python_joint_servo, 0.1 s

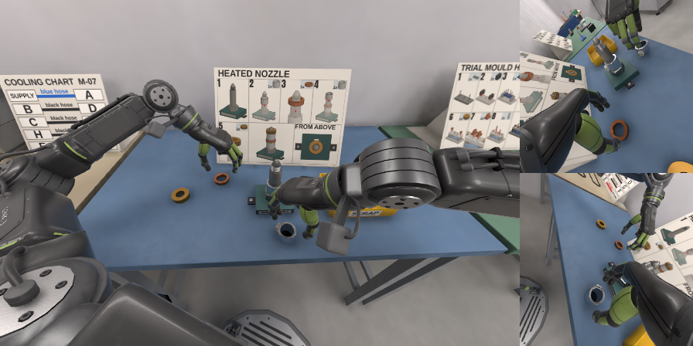R joints 106 28 -88 128 87 -58 36, 307 43 922, -1 -2 -100, 34 94 -2, 60, tips 15 10 124, 24 84 126, 6 84 125, -10 40 66, -21 39 60. L joints 70 73 -51 109 111 -79 -32, 411 279 919, 0 0 -100, -38 92 0, 63, tips 15 -8 124, 24 -86 126, 6 -86 126, -10 -41 65, -21 -39 60. Torso joints 280. Base. Head 22 43. Camera 98 32 1254, 68 27 -68, 37 -93 0
right.servo_j([1.857, 0.482, -1.535, 2.230, 1.520, -1.019, 0.634])
right.gripper.move(0.060)
right.move_thumb(0.015, 0.010, 0.124)
right.move_index(0.024, 0.084, 0.126)
right.move_middle(0.006, 0.084, 0.125)
right.move_ring(-0.010, 0.040, 0.066)
right.move_little(-0.021, 0.039, 0.060)
left.servo_j([1.221, 1.275, -0.894, 1.902, 1.932, -1.374, -0.555])
left.gripper.move(0.063)
left.move_thumb(0.015, -0.008, 0.124)
left.move_index(0.024, -0.086, 0.126)
left.move_middle(0.006, -0.086, 0.126)
left.move_ring(-0.010, -0.041, 0.065)
left.move_little(-0.021, -0.039, 0.060)
torso.move(0.280)
base.move(0.000, 0.000, 0.000)
head.move(0.382, 0.752)

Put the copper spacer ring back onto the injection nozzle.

right.servo_j([1.720, 0.483, -1.429, 2.106, 1.757, -1.050, 0.068])
right.move_index(0.024, 0.085, 0.126)
right.move_ring(-0.010, 0.040, 0.065)
left.servo_j([1.208, 1.287, -0.896, 1.891, 1.937, -1.373, -0.582])
left.move_little(-0.021, -0.039, 0.059)
